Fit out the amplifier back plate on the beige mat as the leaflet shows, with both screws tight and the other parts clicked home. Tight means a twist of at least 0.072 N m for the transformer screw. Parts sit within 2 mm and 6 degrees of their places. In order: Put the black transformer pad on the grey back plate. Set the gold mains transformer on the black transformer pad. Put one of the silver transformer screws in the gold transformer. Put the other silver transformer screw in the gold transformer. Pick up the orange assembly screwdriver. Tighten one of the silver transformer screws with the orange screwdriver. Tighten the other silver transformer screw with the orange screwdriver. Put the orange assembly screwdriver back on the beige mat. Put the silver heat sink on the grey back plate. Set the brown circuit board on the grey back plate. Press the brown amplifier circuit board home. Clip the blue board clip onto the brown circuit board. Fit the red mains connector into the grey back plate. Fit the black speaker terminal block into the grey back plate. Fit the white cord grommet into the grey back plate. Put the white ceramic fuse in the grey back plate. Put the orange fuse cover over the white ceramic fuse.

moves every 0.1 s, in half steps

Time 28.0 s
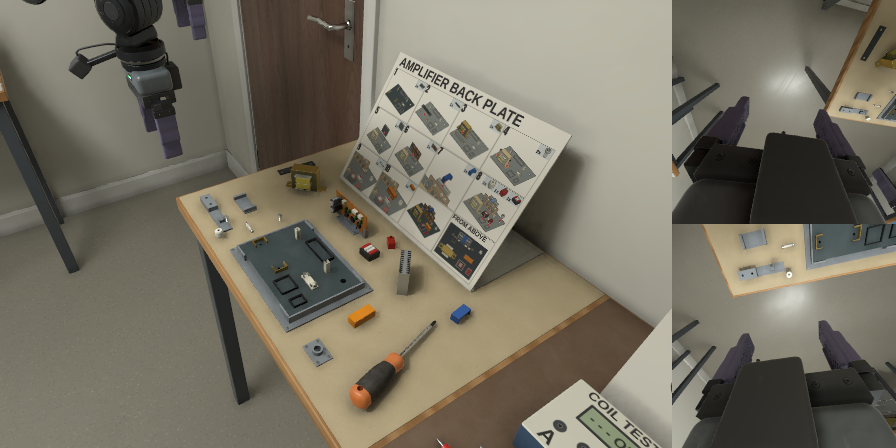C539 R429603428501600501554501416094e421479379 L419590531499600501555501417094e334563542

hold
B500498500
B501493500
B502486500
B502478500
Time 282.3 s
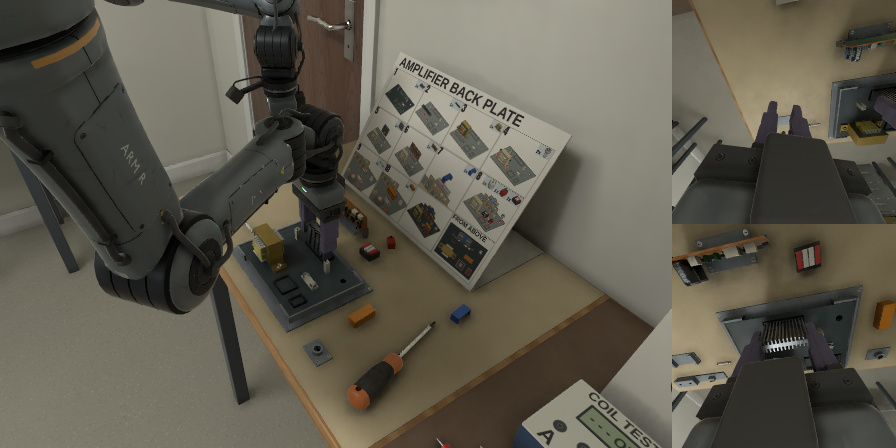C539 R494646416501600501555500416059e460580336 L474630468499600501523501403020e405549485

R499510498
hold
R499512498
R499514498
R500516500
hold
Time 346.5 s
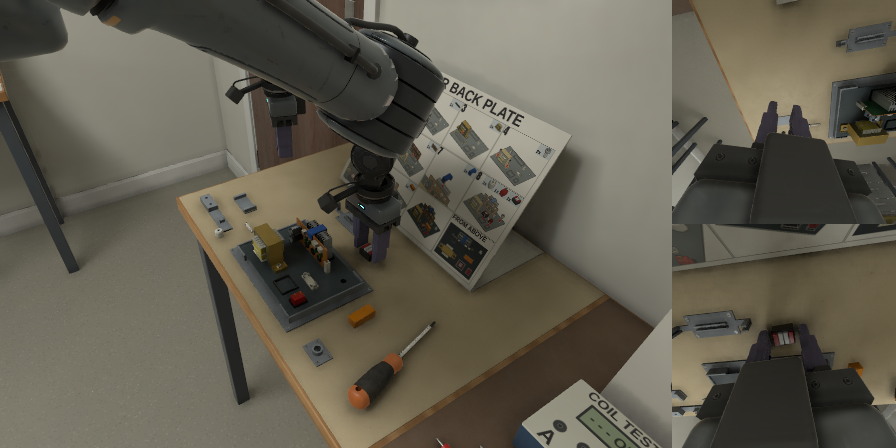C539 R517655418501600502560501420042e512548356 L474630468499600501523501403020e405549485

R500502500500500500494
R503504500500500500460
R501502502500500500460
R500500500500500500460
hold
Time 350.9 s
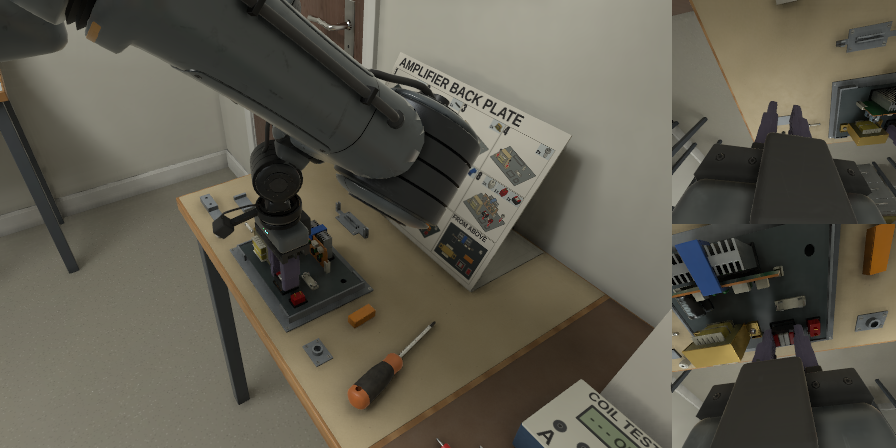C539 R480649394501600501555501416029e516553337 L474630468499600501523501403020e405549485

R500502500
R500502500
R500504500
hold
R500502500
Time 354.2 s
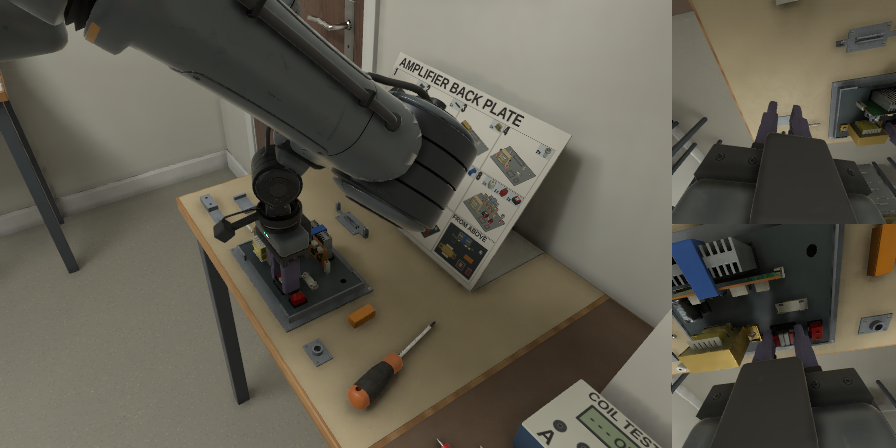C539 R480651394501600502555501416029e516554336 L475630468499600501523501403020e405549485

R499508498
R499510498
hold
R499512498
hold
R498500501
R500500500
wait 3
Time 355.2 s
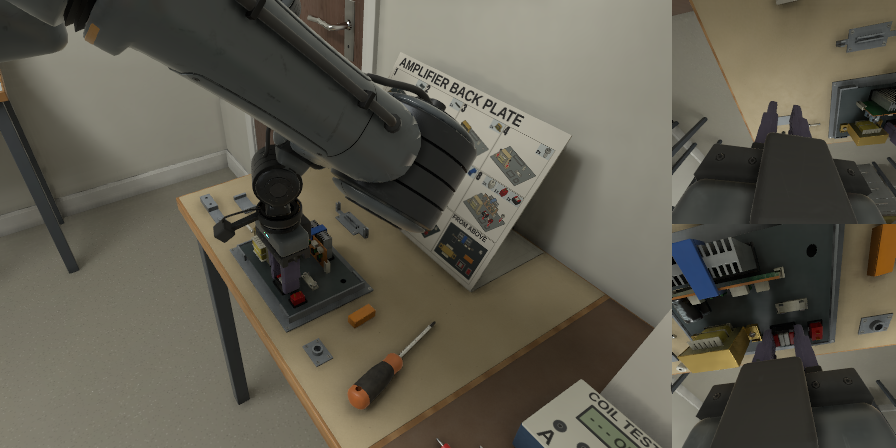C539 R480651394501600502555501416029e516554336 L474630468499600501523501403020e405549485

hold
hold
R499498498
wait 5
R500500500
hold
hold
hold
R500500500500500500514
R500500500500500500507
R500498500
hold
hold
hold
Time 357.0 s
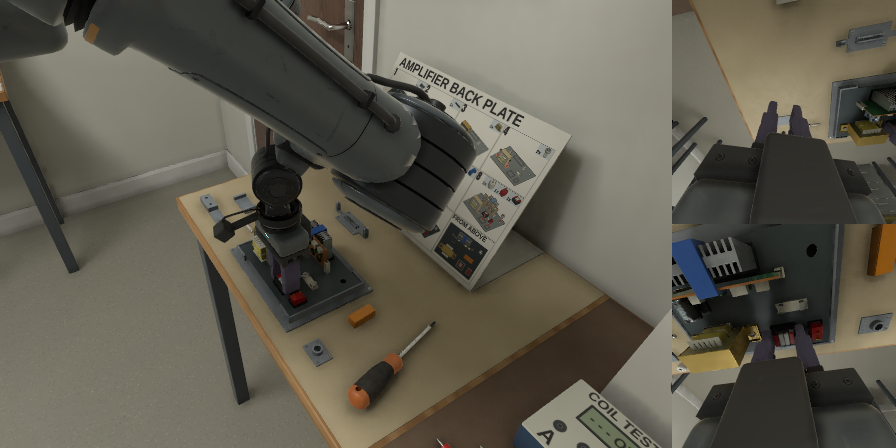C539 R480651394501600502555501416036e516554336 L474630468499600501523501403020e405549485

hold
hold
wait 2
R500482500
R503462497
R509448489
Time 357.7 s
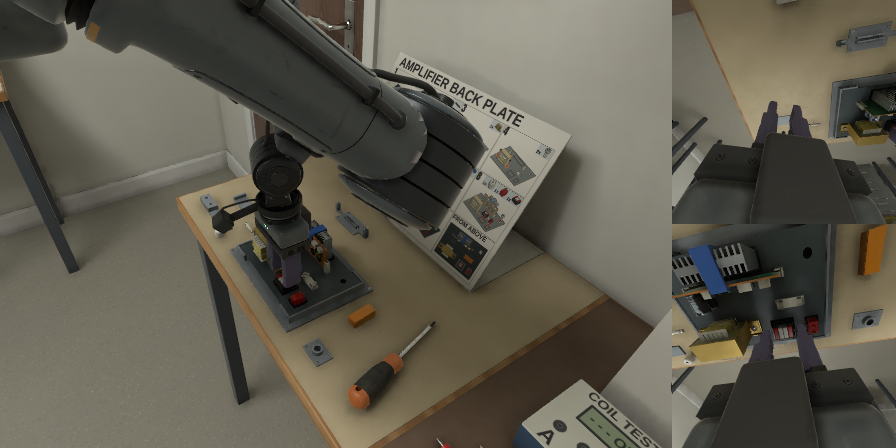C539 R481645394501600502555501416036e517553336 L474630468499600501523501403020e405549485

R518444479
R534458463
R547474451500500500494
R554486447e528472441
R558492451498498501500e526470445
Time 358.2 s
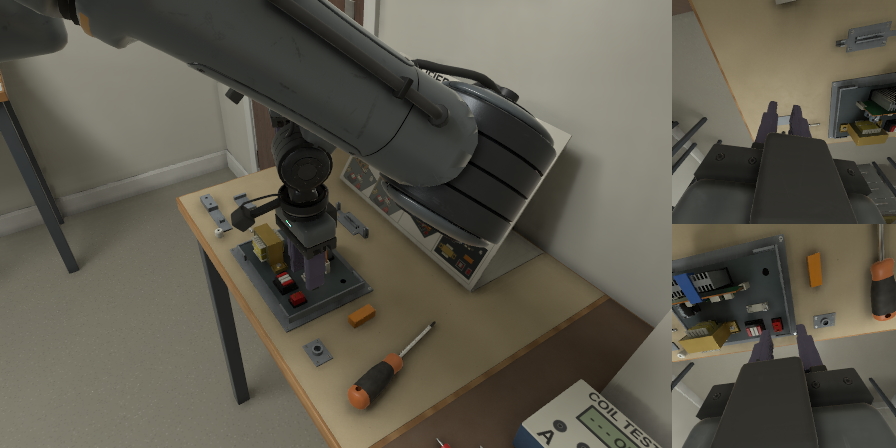C539 R492636382501600502555501416034e524546323 L474630468499600501523501403020e405549485

R561496454500496500500e521472442
R563498453500496500500
R563498450500494500500
R561498449500494500500
R560500447500496500500
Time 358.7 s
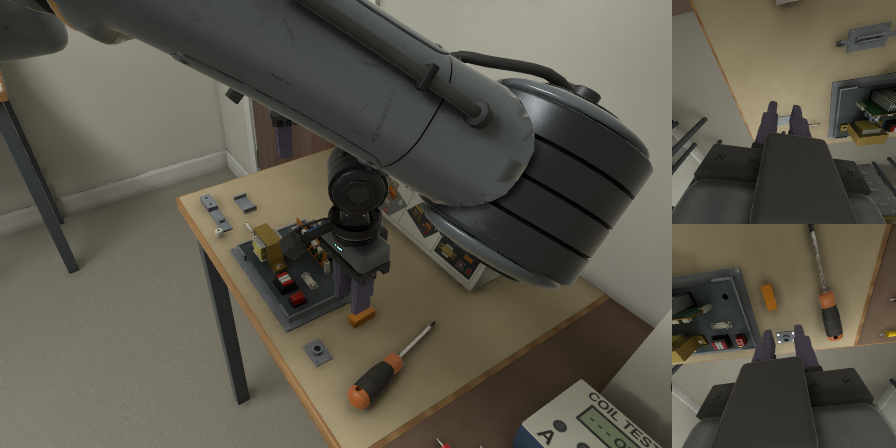C539 R509636369501600502559501419030e529539306 L474630468499600501523501403020e405549485

R561502449500496500500
R561500452500496500500
R558500454500496500500
R546500462500496500500e502476469
R533500471500496500500
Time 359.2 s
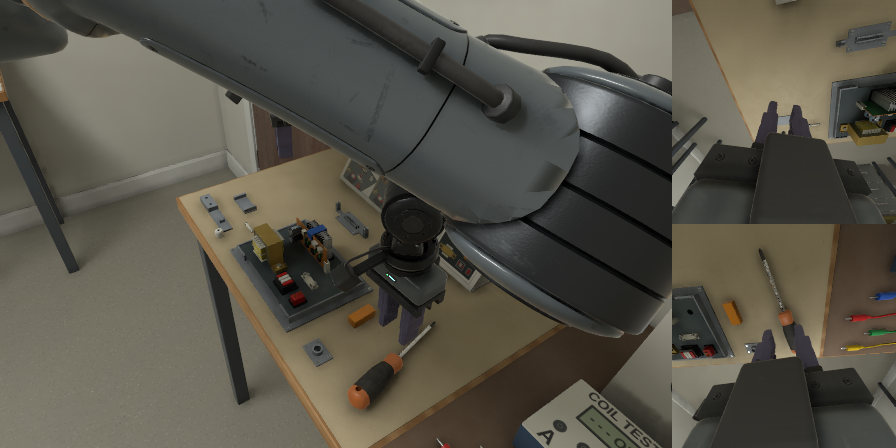C539 R524636356500600502562501422030e529532293 L474630468499600501523501403020e405549485

R518500484
hold
hold
hold
L493502492500508500510e498492507
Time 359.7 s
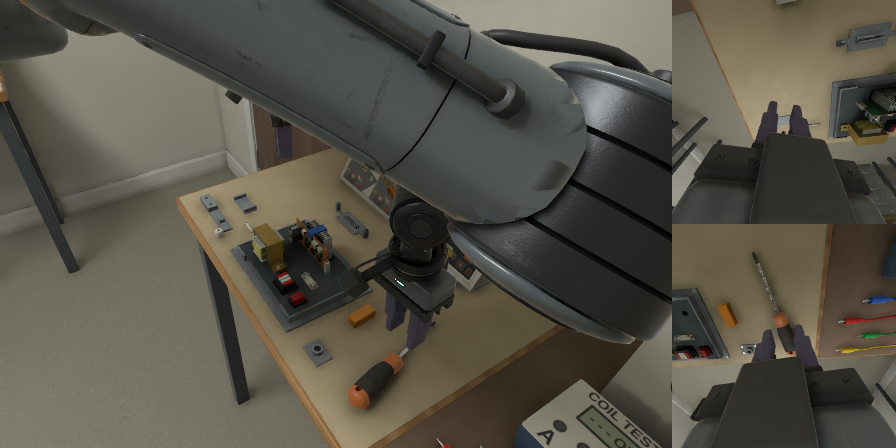C539 R526636355500600502563501422030e529531292 L474630468499600501523501403020e405549485

L485504483500516500500e495484512
L480506477500524500500e492482515
L476508473500532500500e492482515
L474508470500534500500e493482514
L475506469500534500500e496482514
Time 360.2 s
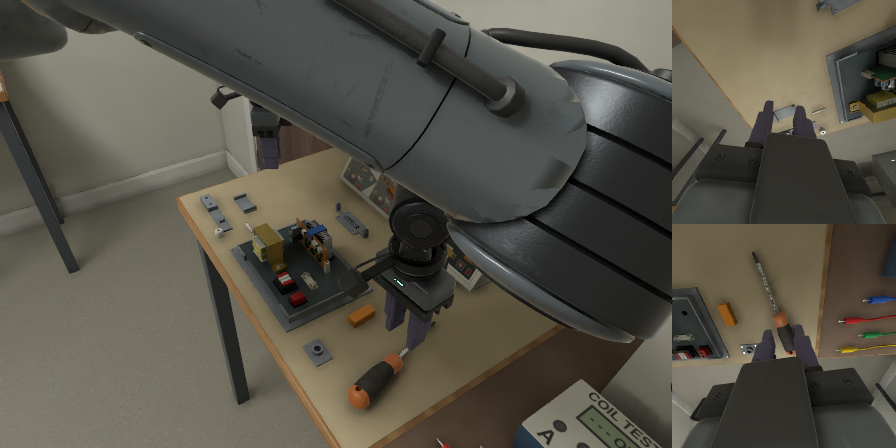C539 R526636355500600502563501422030e529531292 L468632460499600501496501400030e403545488

L476508470500532500500e499484511
L476508470500532500500e501484510
L474506470500534500500e498490507
L472506468500534500500
L474508467500532500500
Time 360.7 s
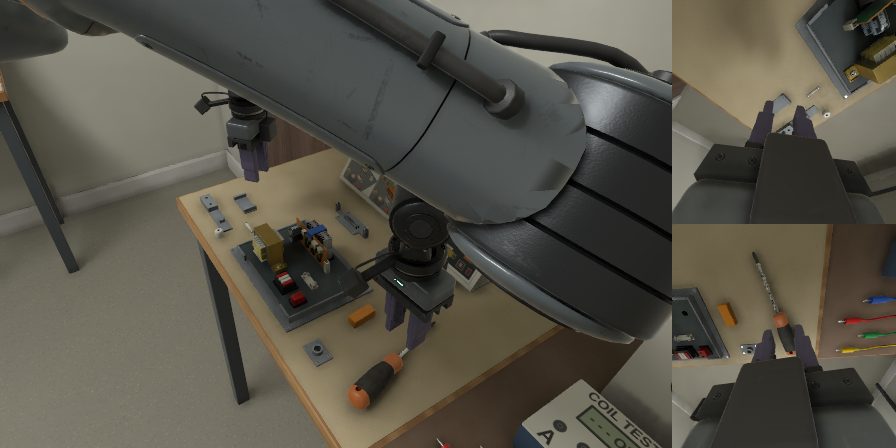C539 R526636355500600502563501422030e529531292 L460634452500600502464502407030e402542491

L475510469498532501500
L476508470498534501500
L474506470500534500500
L474508470500532500500
L472508468500532500500
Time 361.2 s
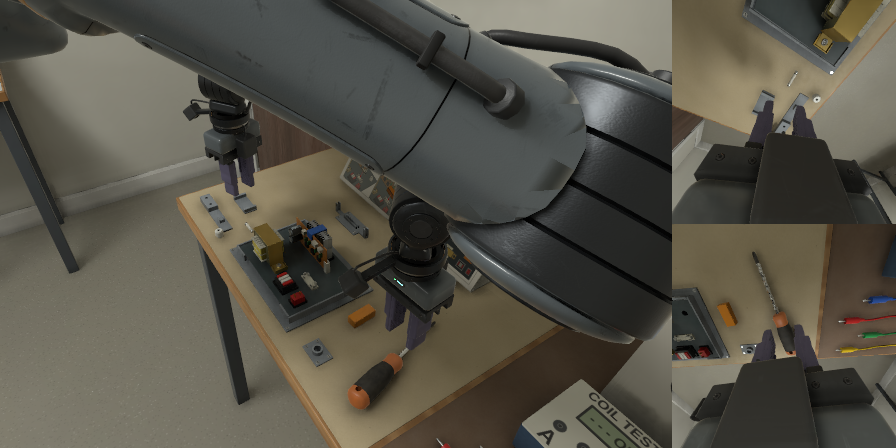C539 R526636355500600502563501422030e529531292 L453637444500600501436501423030e401543490

L475508469499534498500
L475510469500534500500
L474512470500530500500
L474518470500526500500
L473538473500516500500
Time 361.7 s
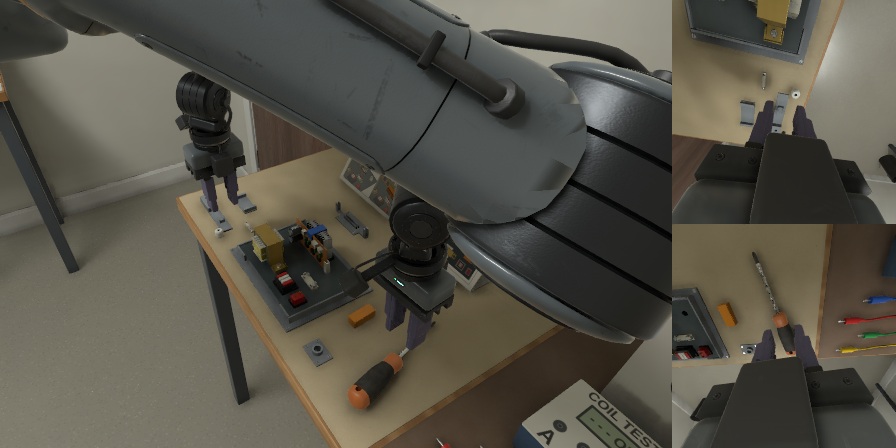C539 R526636355500600502563501422030e529531292 L446641435501600501417501444030e400546488

L478554472
R500500500 L487552482
L498542494
L501524502
hold
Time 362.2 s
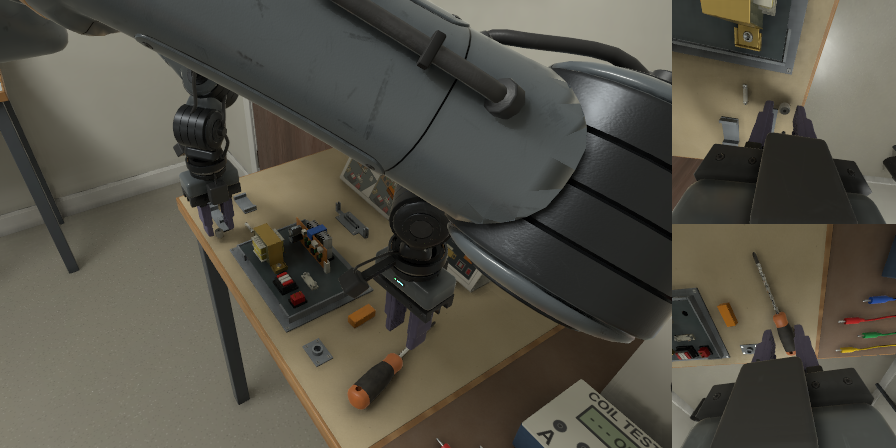C539 R526636355500600502563501422030e529531292 L444652432501600501417501445030e398551484

hold
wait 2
L499502498
L497504497
L497508497
L499508498
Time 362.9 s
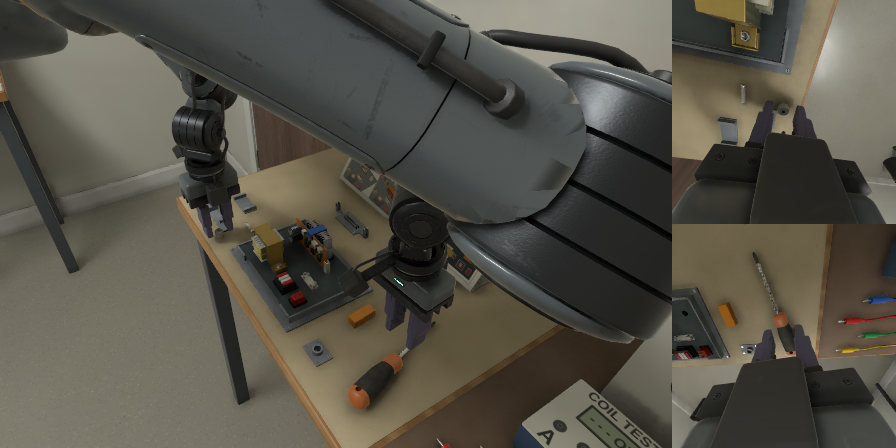C539 R526636355500600502563501422030e529531292 L443653432501600501417501445030e398552484

L498508501
L498508501
L500508500
hold
hold
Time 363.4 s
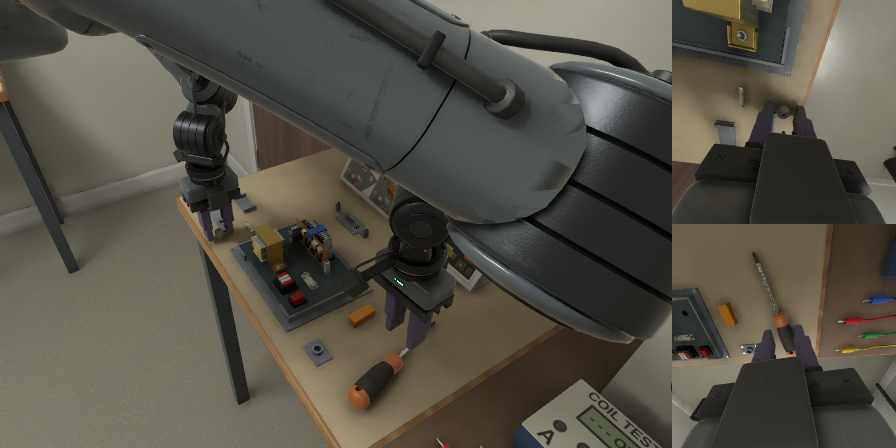C539 R526636355500600502563501422030e529531292 L443654432501600501417501445030e398552484

hold
L497500500500500500470
hold
hold
hold
hold
